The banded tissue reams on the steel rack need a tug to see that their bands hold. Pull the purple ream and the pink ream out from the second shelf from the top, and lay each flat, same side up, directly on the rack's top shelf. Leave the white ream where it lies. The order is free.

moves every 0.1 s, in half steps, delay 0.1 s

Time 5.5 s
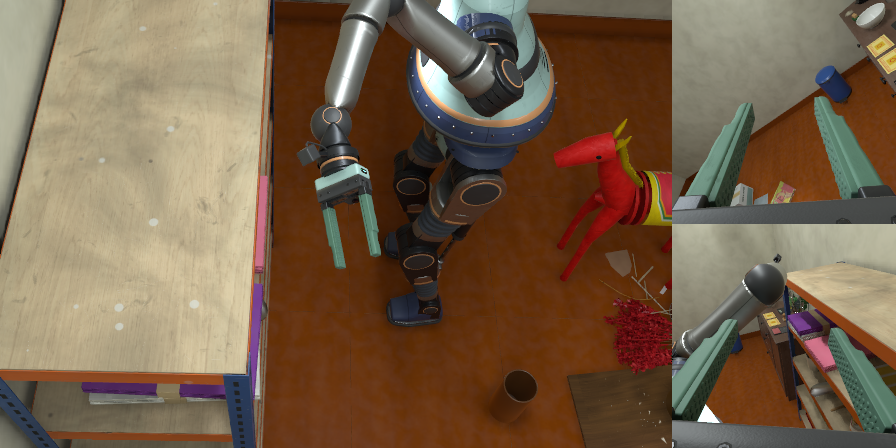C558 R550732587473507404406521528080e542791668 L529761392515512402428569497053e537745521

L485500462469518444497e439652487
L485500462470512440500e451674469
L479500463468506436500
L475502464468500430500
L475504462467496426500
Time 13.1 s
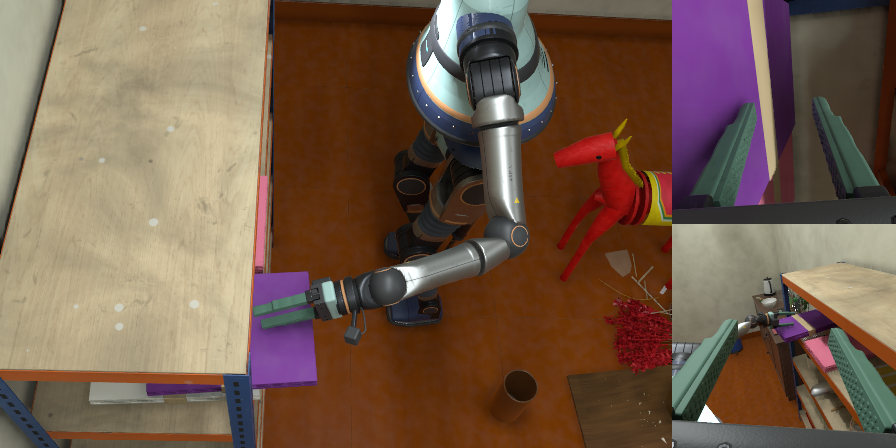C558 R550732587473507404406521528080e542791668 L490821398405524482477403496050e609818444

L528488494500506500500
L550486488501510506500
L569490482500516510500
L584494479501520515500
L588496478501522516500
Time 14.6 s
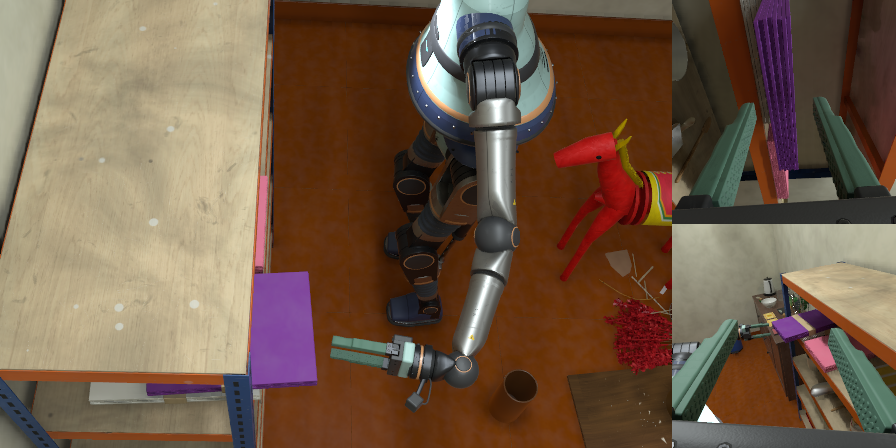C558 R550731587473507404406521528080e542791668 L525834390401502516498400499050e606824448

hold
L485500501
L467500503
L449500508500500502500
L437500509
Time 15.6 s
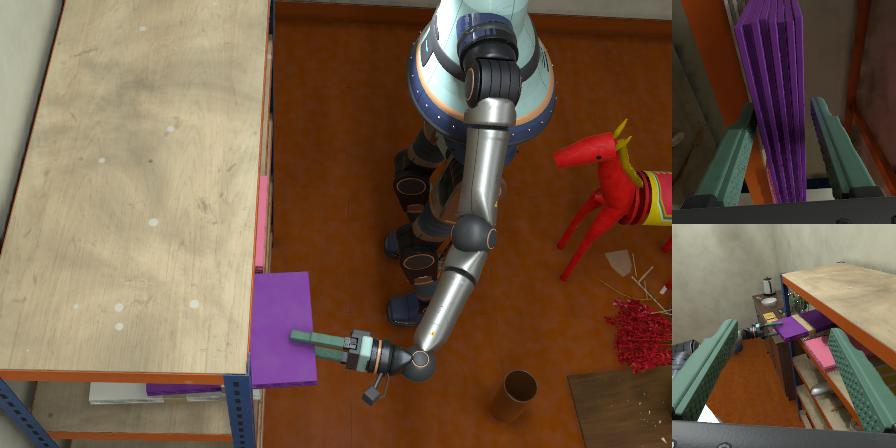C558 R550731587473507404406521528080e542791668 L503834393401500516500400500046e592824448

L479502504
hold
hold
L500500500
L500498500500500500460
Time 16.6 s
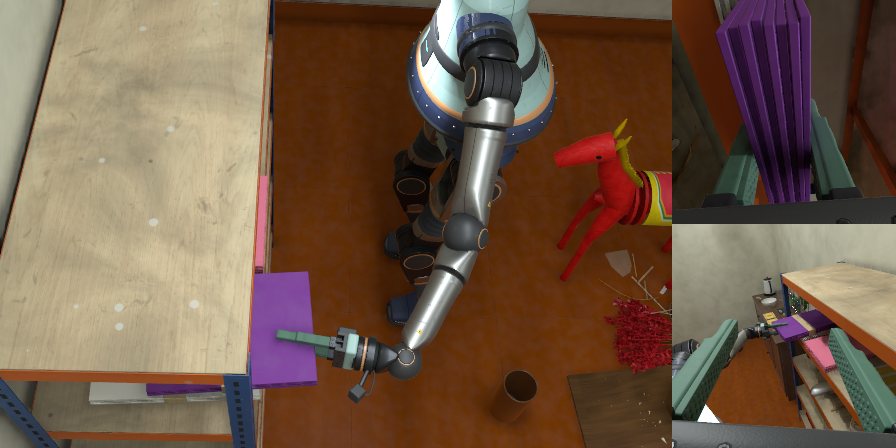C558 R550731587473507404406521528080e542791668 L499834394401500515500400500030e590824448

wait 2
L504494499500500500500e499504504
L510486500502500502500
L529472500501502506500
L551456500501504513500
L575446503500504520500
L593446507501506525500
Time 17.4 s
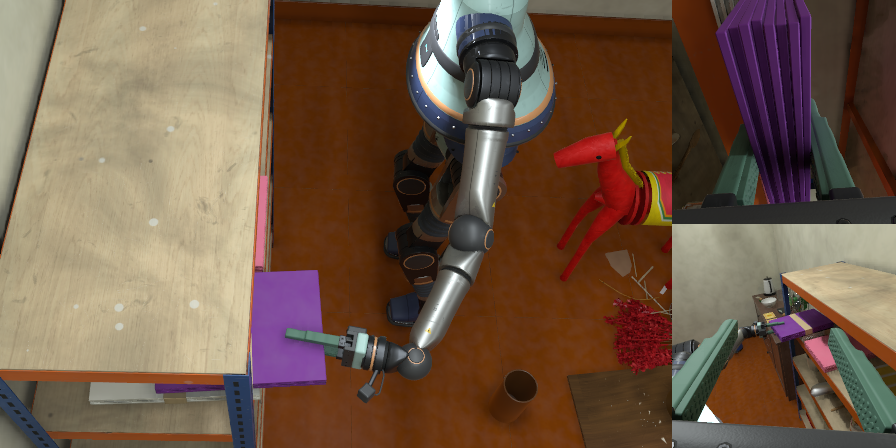C558 R550731587473507404406521528080e542791668 L507829394402497518503400500030e598826449

L600454509500506529500
L604458510499506533500
L608464510499506535500
L607464508501504535500
L599458506501502535500e516512513
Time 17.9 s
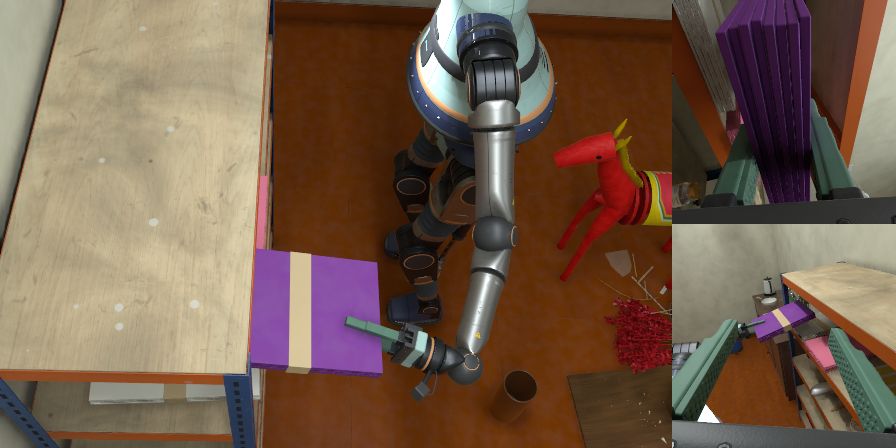C558 R550731587473507404406521528080e542791668 L535819396406475524526403500030e609828451

L582448507500500531500
L554426505501500523500
L528408504501500515500
L510392500
L500390500
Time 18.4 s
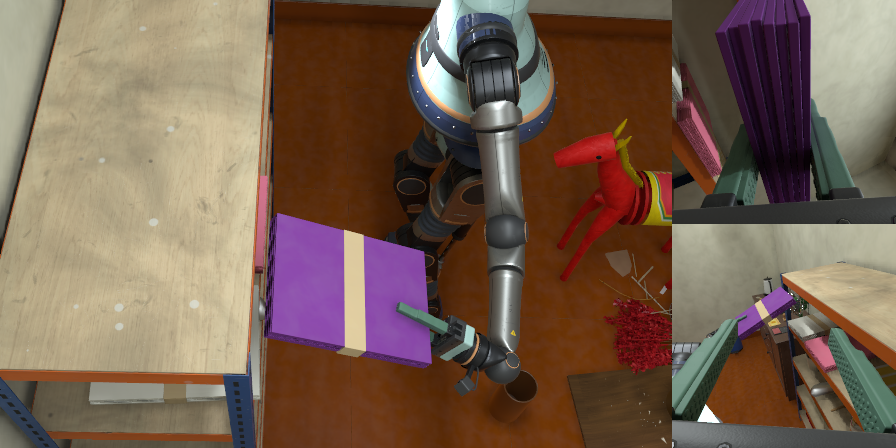C558 R550731587473507404406521528080e542791668 L550802397411461525541409500030e615829453

L485394501502500502500
L469400500500500498500
L449412500500502492500
L433420498501502486500e479458465
L421434496501500484500e475452464
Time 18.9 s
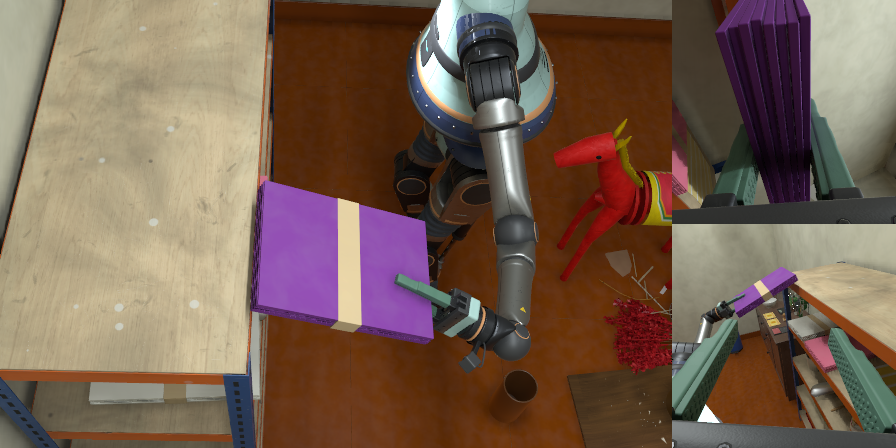C558 R550731587473507404406521528080e542791668 L542776397409468525534406500030e614819446

L415440495501500486500
L407452495501500486500
L401464494501500486500
L398472491501500486500
L398476489501500486500
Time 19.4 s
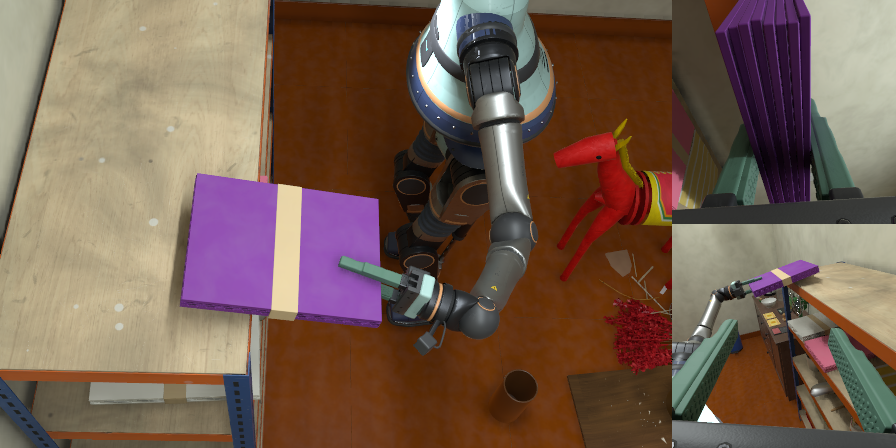C558 R550731587473507404406521528080e542791668 L517765396404486526515401500030e605801436

L409484485501500488500
L424492480500498490500
L452498478502496492500
L474500480501496496500
hold
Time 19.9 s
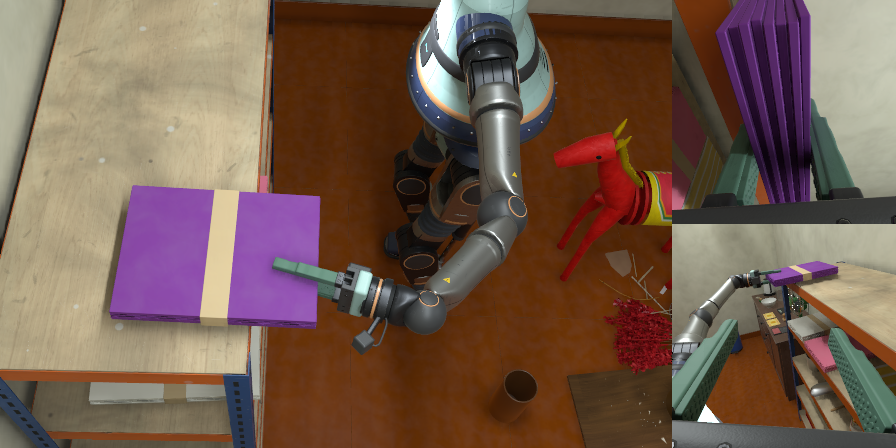C558 R550732587473507404406521528080e542791668 L496763392403500526500400499030e595777433

L499494496
hold
hold
hold
L502498502
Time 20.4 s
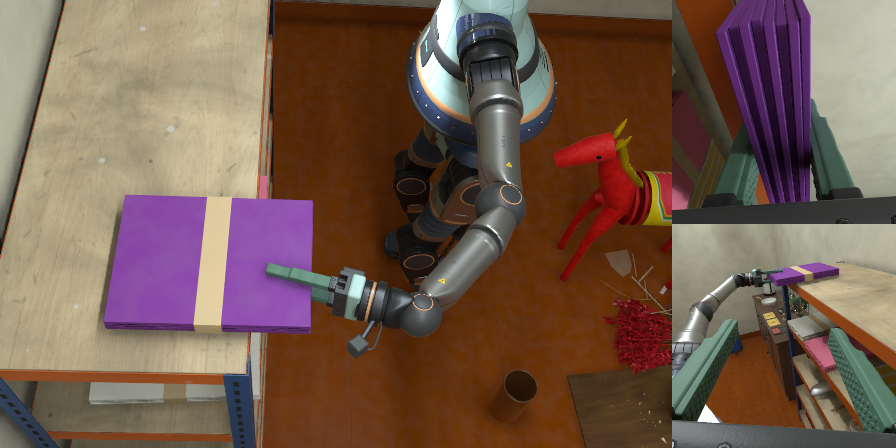C558 R550732587473507404406521528080e542791668 L495764390403501525499400500030e594776433

L502504502
L502506502
L504506501
L504506503
L502506502
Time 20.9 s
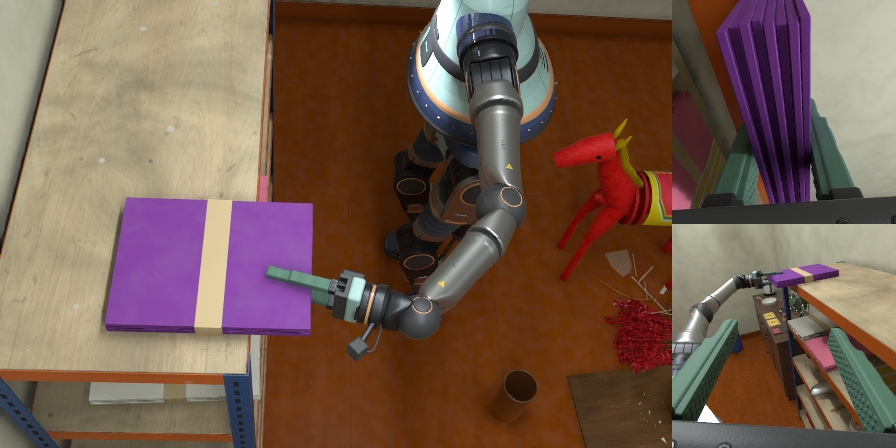C558 R550731587473507404406521528080e542791668 L495766390403500525500400500030e595778433

L502508502
L502510502
L500498500
hold
hold
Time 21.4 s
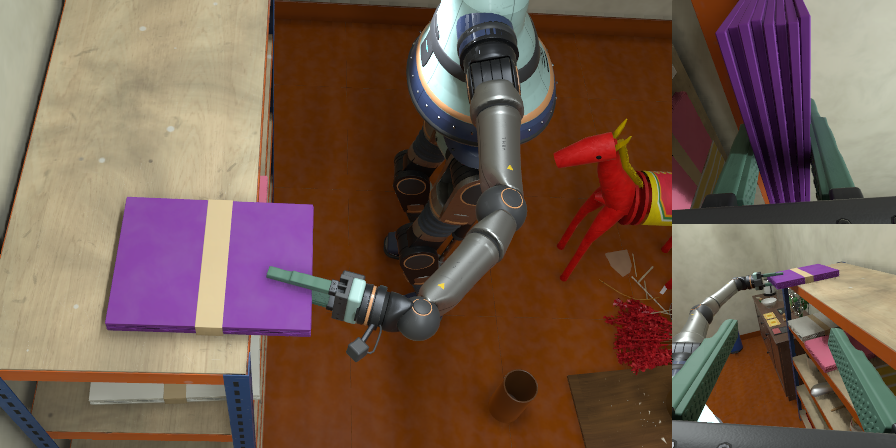C558 R550732587473507404406521528080e542791668 L495766390403499525501400500030e595777433

hold
hold
L502498502
L502500502502500502516
hold
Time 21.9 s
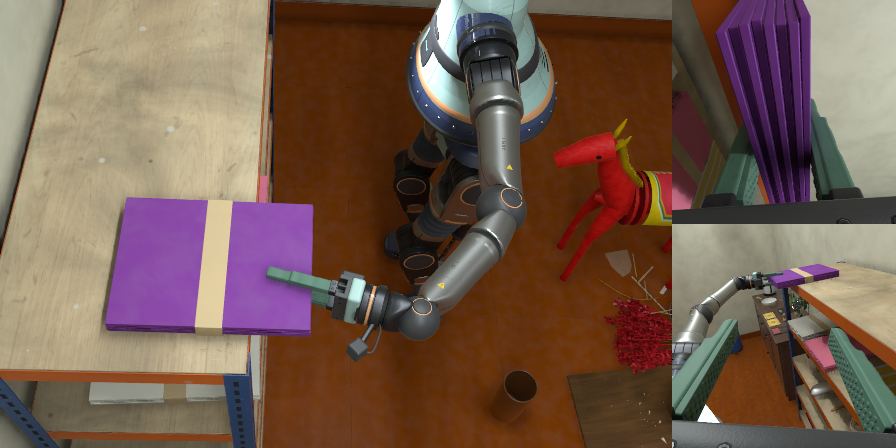C558 R550732587473507404406521528080e542791668 L495766391403499525501400500034e595778433

L502500500500500500515
L502502498500500498500
L509502498501502496500
L531500496500506498500
L557498493500510500500
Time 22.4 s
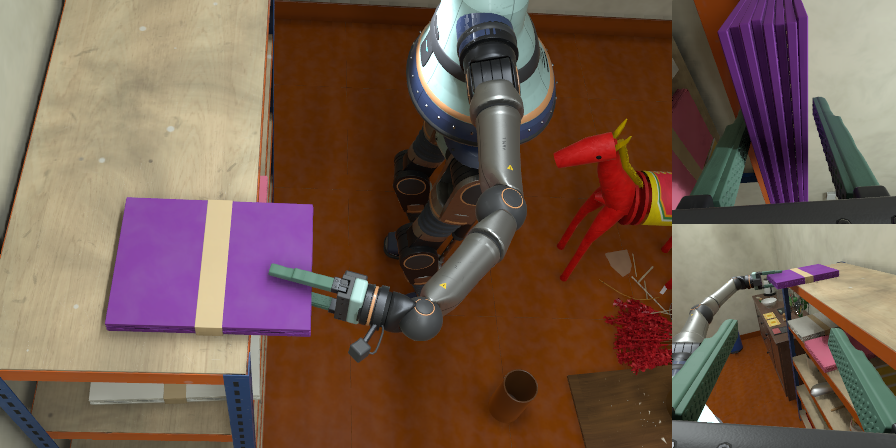C558 R550732587473507404406521528080e542791668 L499766390404500527500400500049e595778433

L578500490500512500500
L586500489500514498500
L575494501499516496500
L557482518497518493500
L531468535494520489500
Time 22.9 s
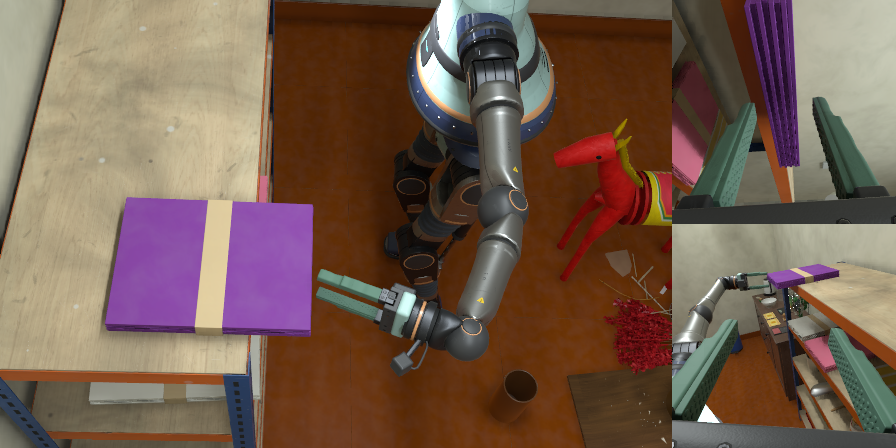C558 R550731587473507404406521528080e542791668 L518765390408503539498400501049e595776433

L506460548493522486500
L486468540494516491500
L476484519497508495500e448466514
L466496505500502498500e448482514
L456500503500496500500e468492506
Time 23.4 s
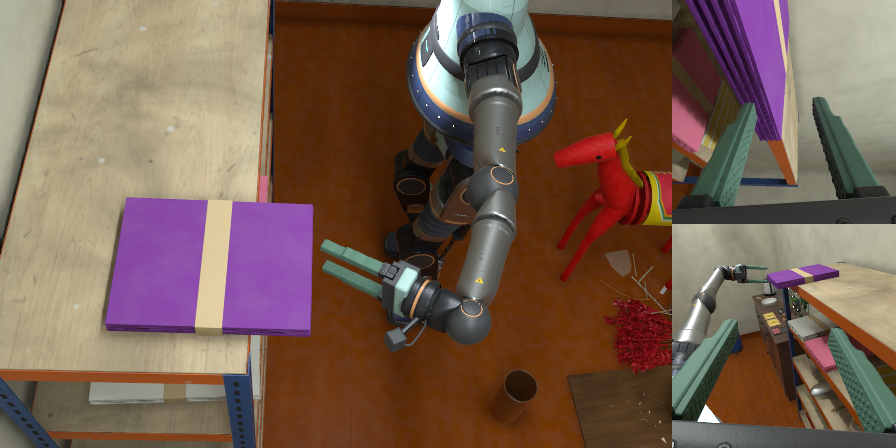C558 R550731587473507404406521528080e542791668 L514758397413511549490401505049e586766435

L451502500500492500500e511508498
L446498497500486500500e532512492
L439496497498482502500
L437502499500480500500
L435500499500480500500
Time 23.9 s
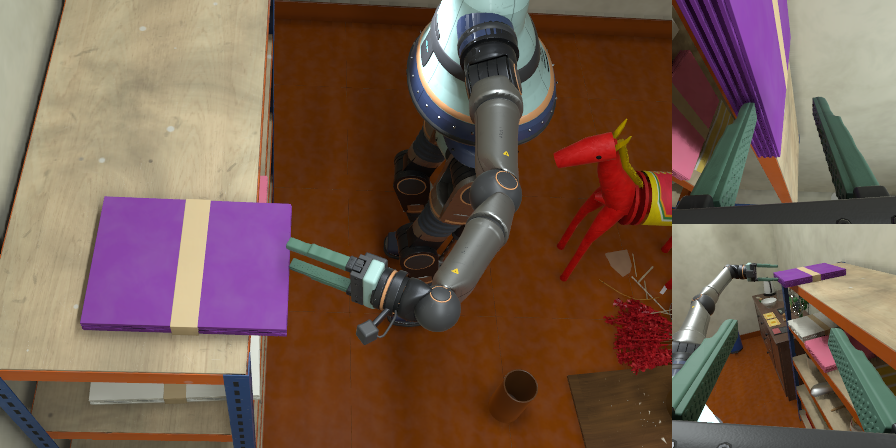C558 R550731587473507404406521528080e542791668 L500758397408511538490401504049e591769434

L435500499500480500500
L435502499500480500500
L435502499500480500500
L437502499500482500500
L449502500500486500500
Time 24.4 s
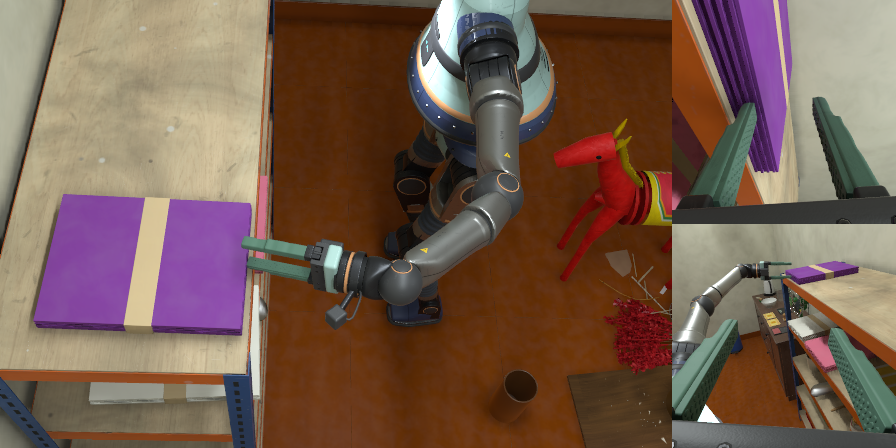C558 R550731587473507404406521528080e542791668 L484758397403511521489401502049e590769434

L465502499500490500500
hold
L496500499
hold
hold
L513500495
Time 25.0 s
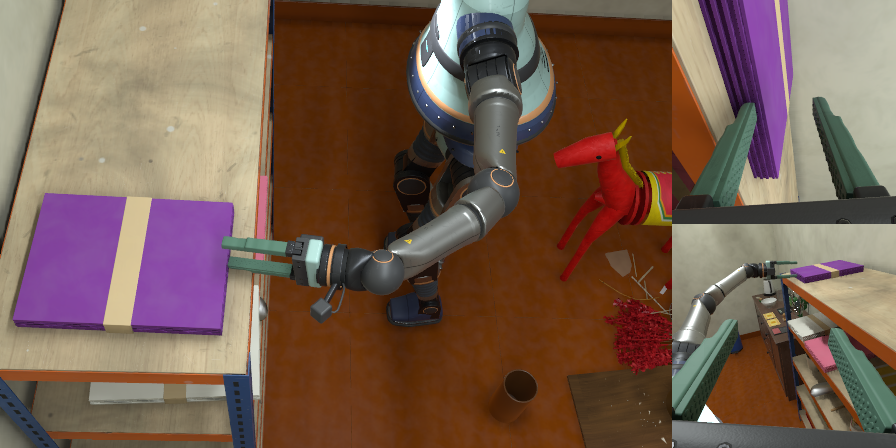C558 R550731587473507404406521528080e542791668 L479758397402511517489401501049e589768435

L531498488
L558496477
L578498471
L583502473
L579510484
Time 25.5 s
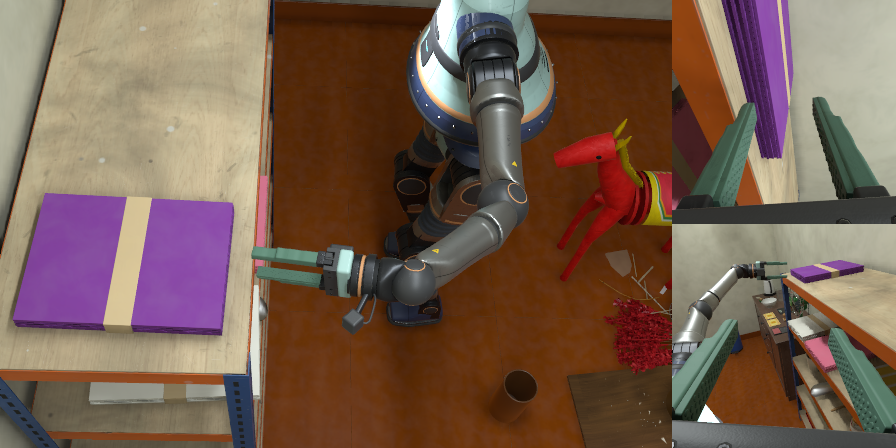C558 R550731587473507404406521528080e542791668 L495758391402510516490401502049e596778433

L559528510501500496500
L539544537503500495500
L523554558505500495500e521598519
L511562572505500495500e528592524
L506568581505502495500e528586530
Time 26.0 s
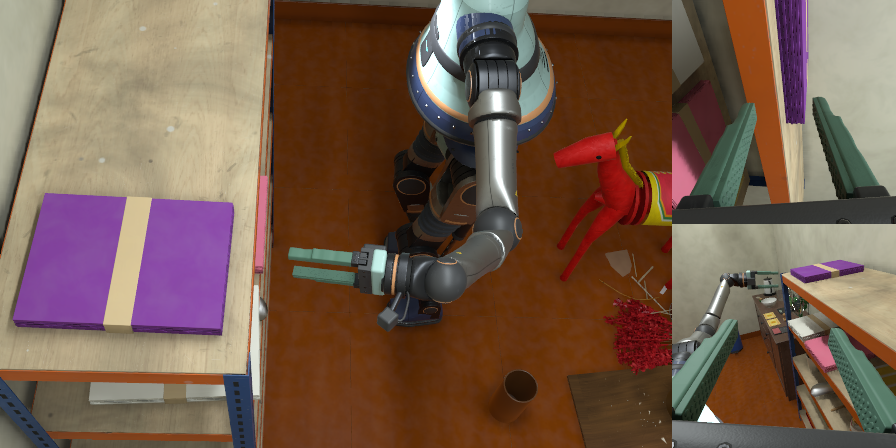C558 R550732587473507404406521528080e542791668 L505770402402514516486401498049e601804437

L501568582507504497500e526576532
L501570584509508498500
L501570584509510498500
L499568584508512500500
L495568583508516500500
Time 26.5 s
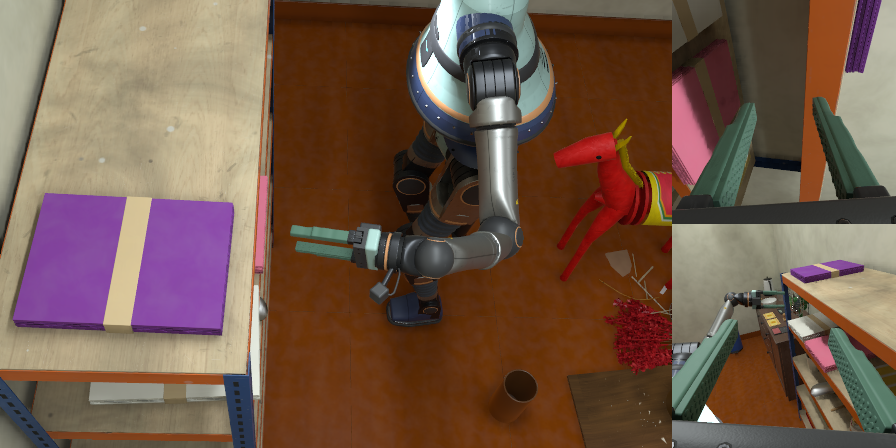C558 R550731587473507404406521528080e542791668 L505788424404514523484402492049e607823447

L493568582504516499500
L493568584500516500500
L494568587494512499500
L493566584491510496500
L491564584485506493500
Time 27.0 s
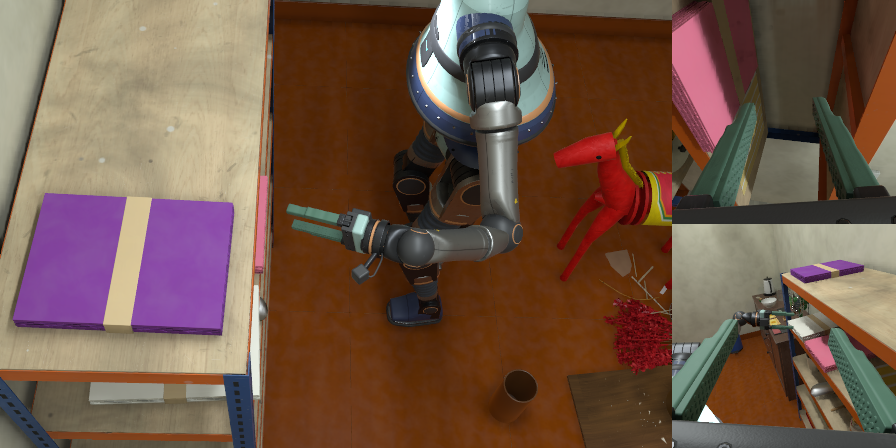C558 R550731587473507404406521528080e542791668 L503807447407516534481402496049e612834457

L486560579481504492500
L470552565483502492500
L449544547487500493500
L425534525e449500491
L410526508
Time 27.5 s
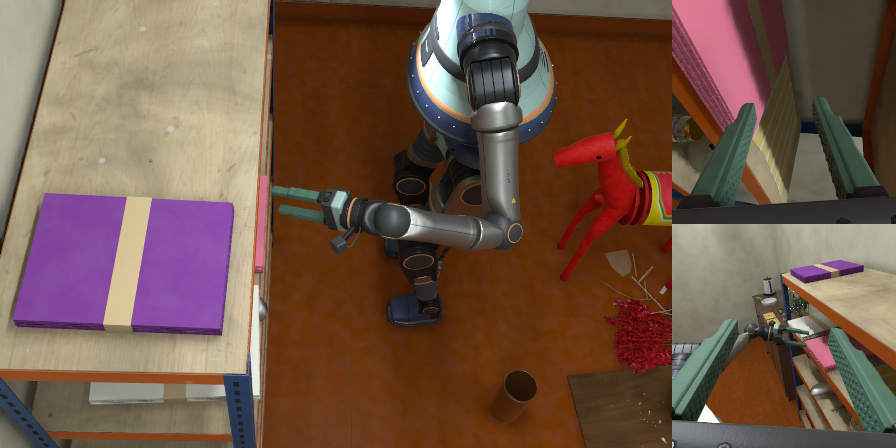C558 R550731587473507404406521528080e542791668 L492820462409526533476403509049e609835458

L404520500
L406520499
L419518497
L437514497
L458508497
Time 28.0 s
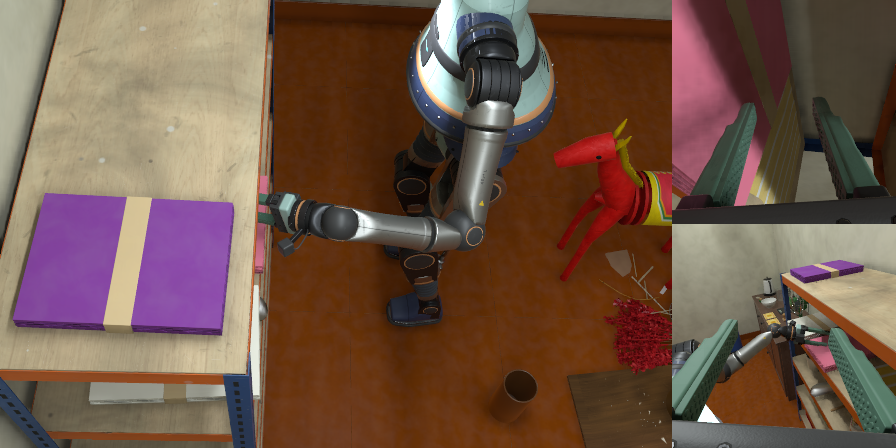C558 R550732587473507404406521528080e542791668 L469825462409526533475403509049e590833457

L476504499
L490502498
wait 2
L500500500
hold
L500506500
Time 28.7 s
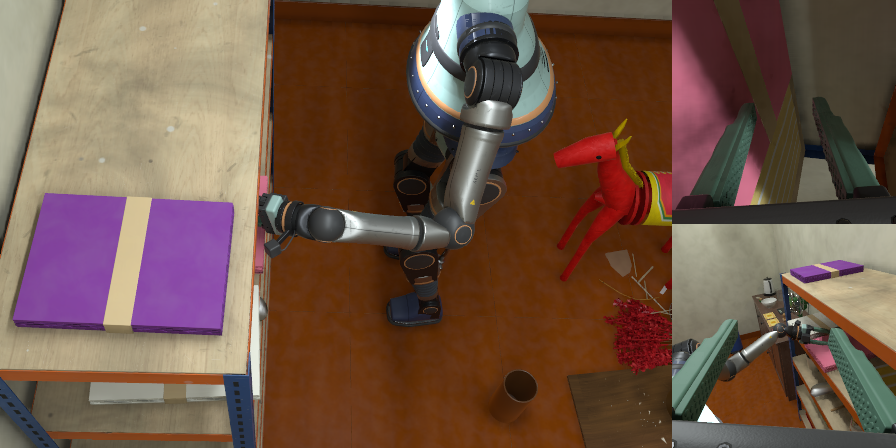C558 R550731587473507404406521528080e542791668 L466826462409526532476403509049e587833457

L500510500
L500512500
L500512500
L500512500
L500512500
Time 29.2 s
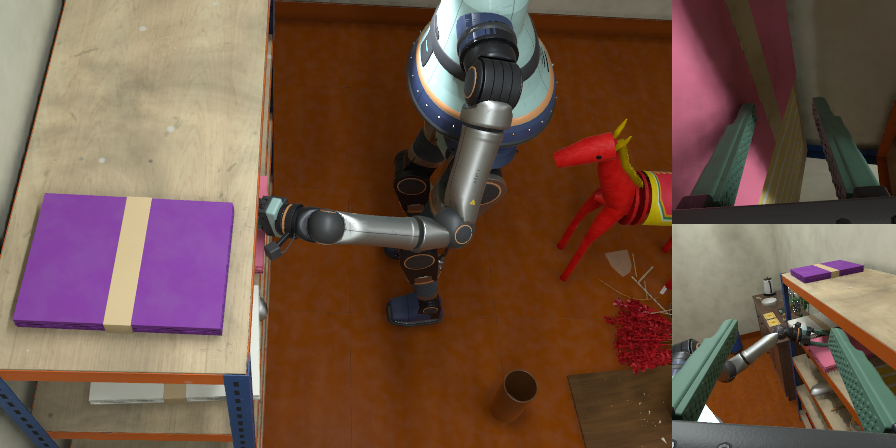C558 R550731587473507404406521528080e542791668 L466829462409526532475403509049e587834458

L500512500
L500514500
L500500500
hold
hold
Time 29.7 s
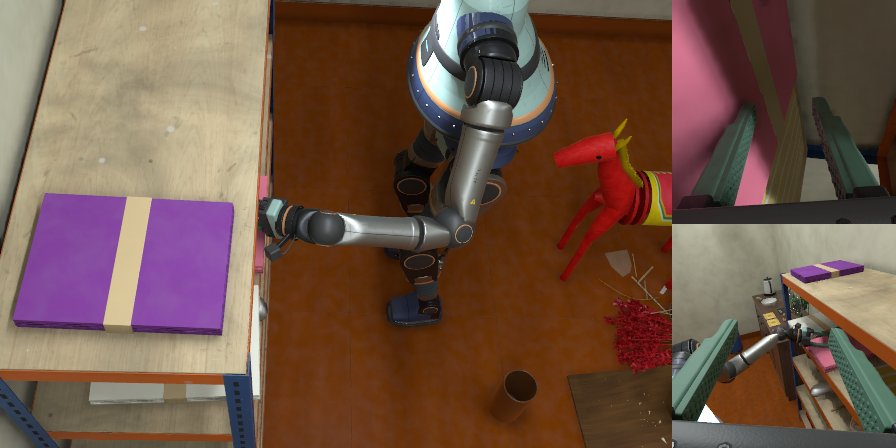C558 R550732587473507404406521528080e542791668 L466829462409526532476403509049e587834458

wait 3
L498502500
L498504500
L500508500
L502508498
L511510498
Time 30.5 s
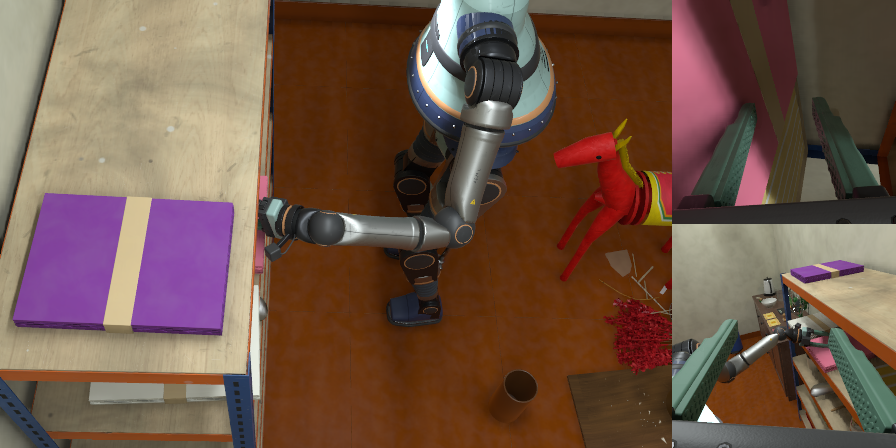C558 R550731587473507404406521528080e542791668 L466829462409525532476403509048e588834458

L529510498
L547512500
L559512502
L563512501
L565512501499502496500
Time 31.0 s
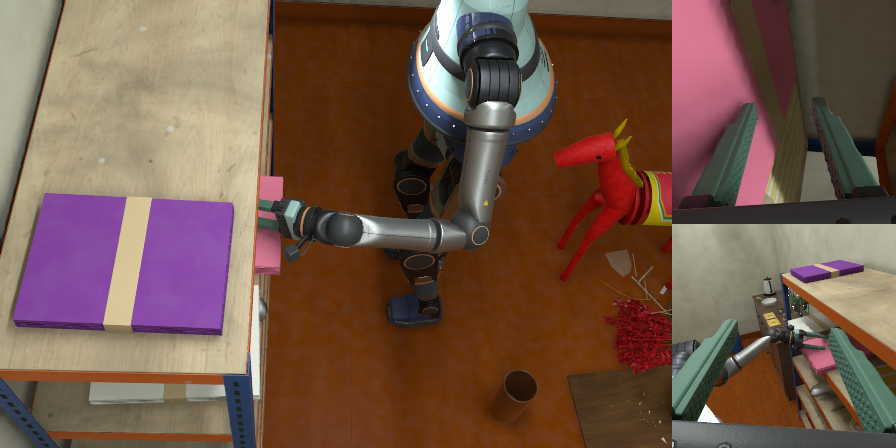C558 R550732587473507404406521528080e542791668 L478829462408524532477403509048e599836458

L561512501
L549512500
L535510501
L518510502
hold
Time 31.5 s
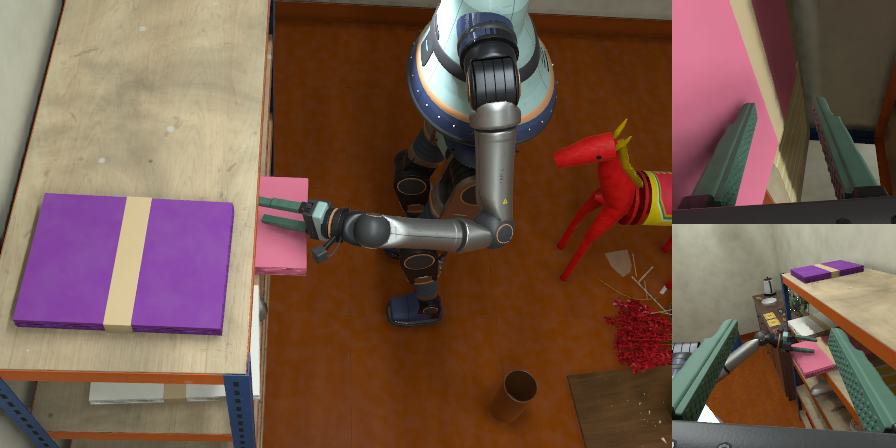C558 R550732587473507404406521528080e542791668 L488829462409525532477403509048e609836460

hold
L502500500500500498500
L504500499
L514492493500502498500
L526484485502504500500
L547484471503504507500
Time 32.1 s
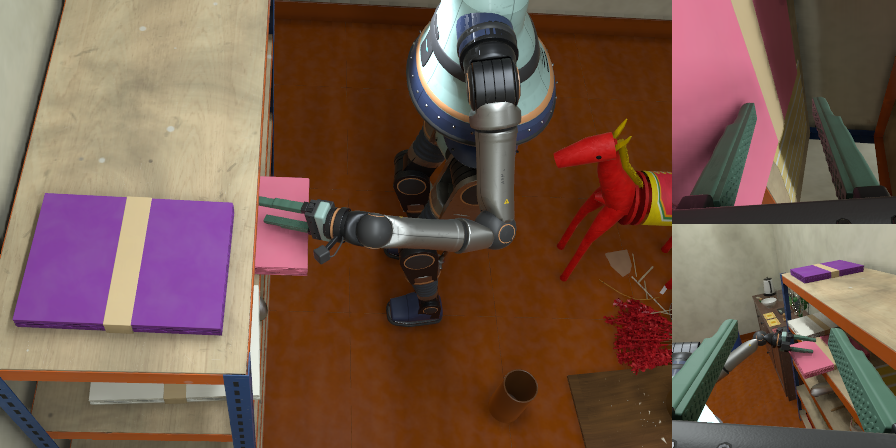C558 R550731587473507404406521528080e542791668 L490828460409525533477403509049e611836459

L564492456504504511500
L576496449506504511500
L581496445505506513500
L581500447505506513500
L574506450507506514500
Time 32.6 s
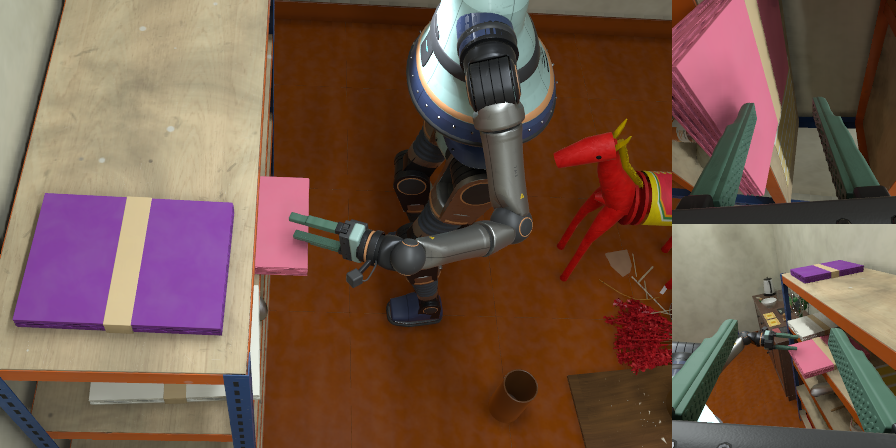C558 R550731587473507404406521528080e542791668 L509826448408515537487401506049e621838466

L557522461506504511500e504514521
L536540477504504509500
L516554491504504509500
L505560497505504507500
L500550500503502505500
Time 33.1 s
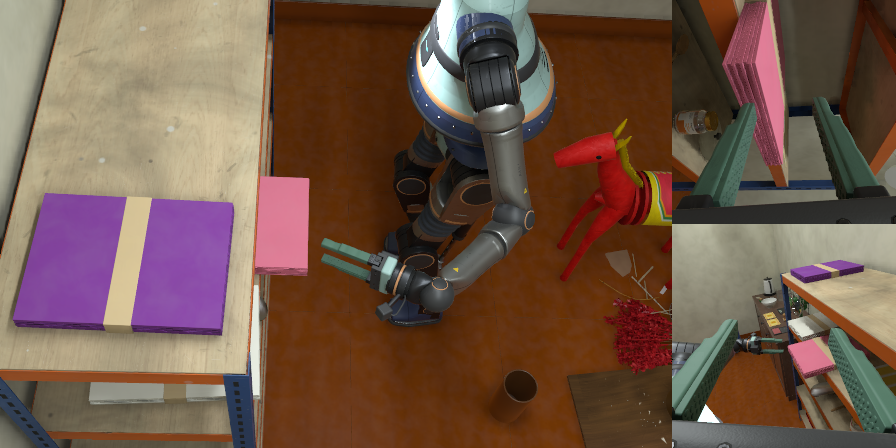C558 R550731587473507404406521528080e542791668 L520835441409504541496400501049e620842471

L500534502502502502500
L500516502
L498506500500500500500
hold
hold
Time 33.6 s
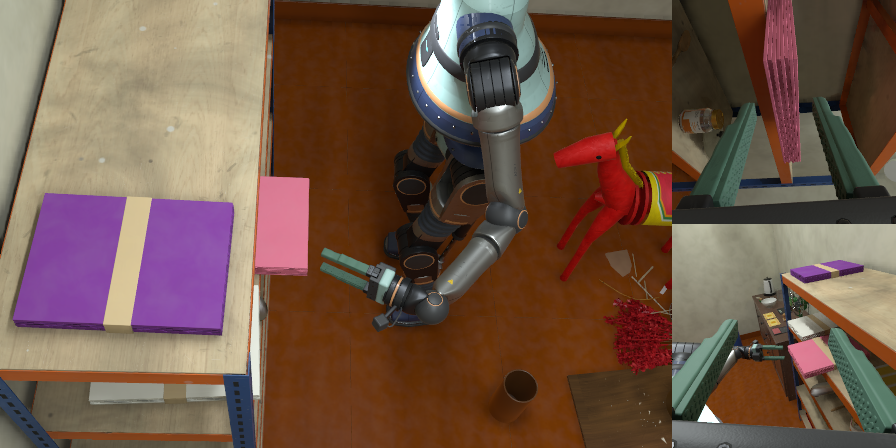C558 R550731587473507404406521528080e542791668 L520842441409501542498400500049e619843472

L486500507
L470500514
L453498521500500502500
L441498527
L435500529
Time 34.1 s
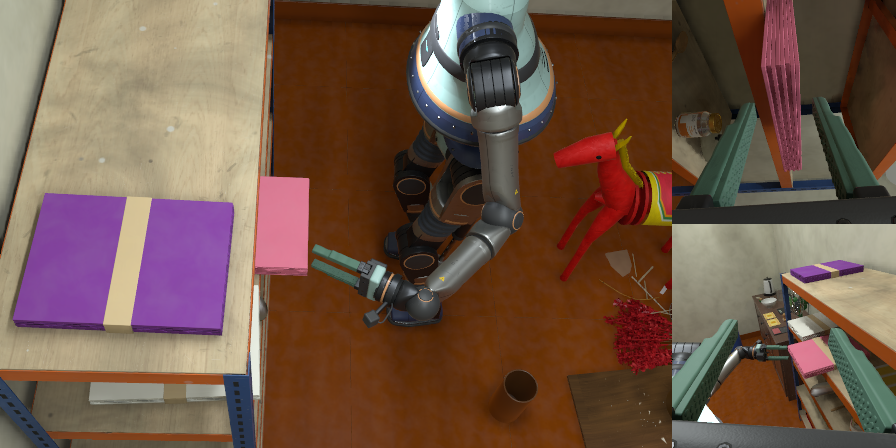C558 R550731587473507404406521528080e542791668 L513842444409501542499400500049e614844472

L437500528500500502496
L446500523e463508509
L455500519
L468500516
L481500510
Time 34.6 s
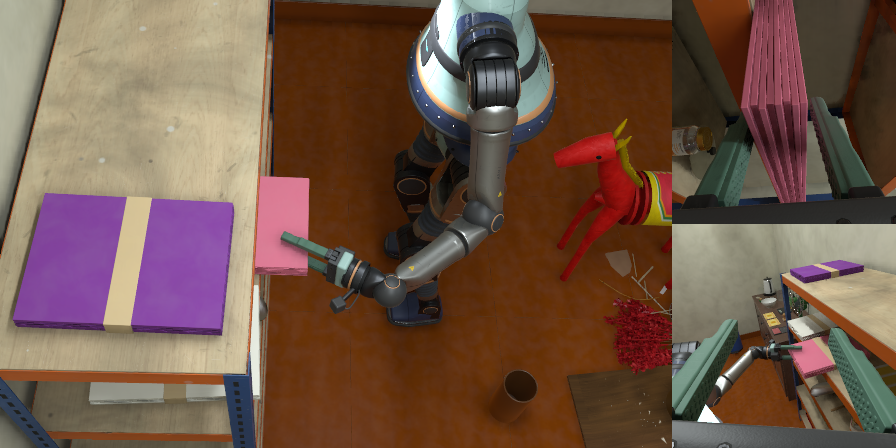C558 R550731587473507404406521528080e542791668 L498842451409500542500400500045e605845473

L491500504
hold
hold
L500500500500500500460
L500500500500500500460
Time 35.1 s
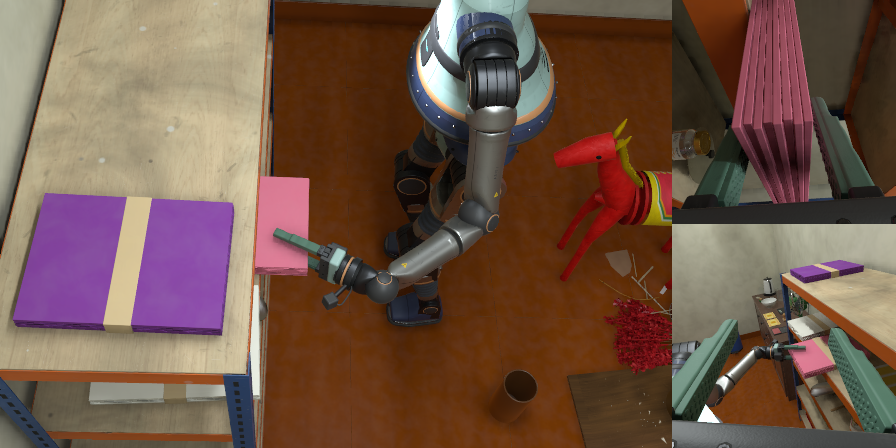C558 R550731587473507404406521528080e542791668 L496842452409500542500400500044e605845473

L500500500500500500460
hold
hold
hold
L504494499500500500500
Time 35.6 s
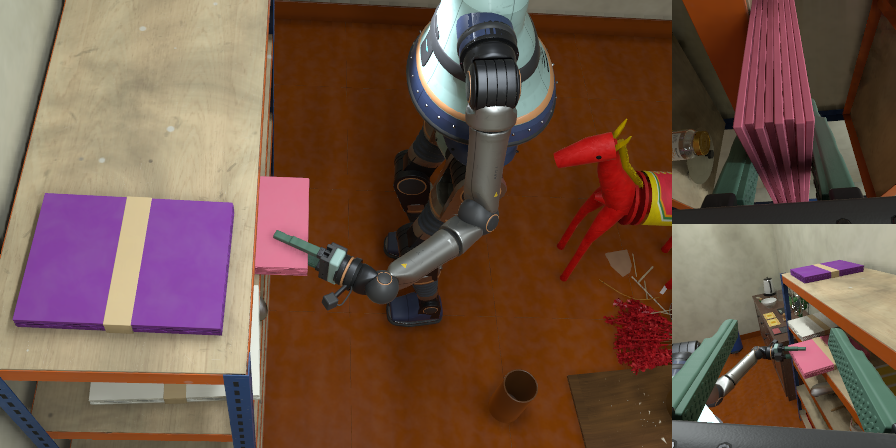C558 R550731587473507404406521528080e542791668 L496842452409500542500400500030e604846473

L510486500502500502500
L529474500501500506500
L549464500502500511500
L569458500503500515500
L585456502503500517500
